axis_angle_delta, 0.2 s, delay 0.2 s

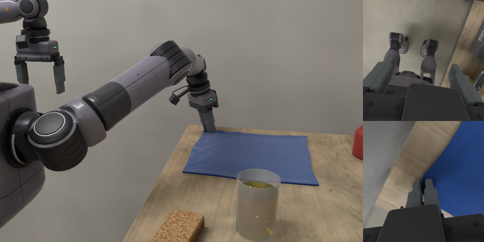R 585 -470 17, 14 -22 -96, -75 -66 5, 9. L 337 -51 187, 0 0 -100, 0 -100 0, 94. Camera -564 -612 426, 93 19 -32, 20 -98 0

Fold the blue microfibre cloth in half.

right position: -0.4 -0.3 -0.3; rotation: 0.75 -0.16 -0.64 0.7; gripper: 0.4
left position: 0.1 0.0 0.0
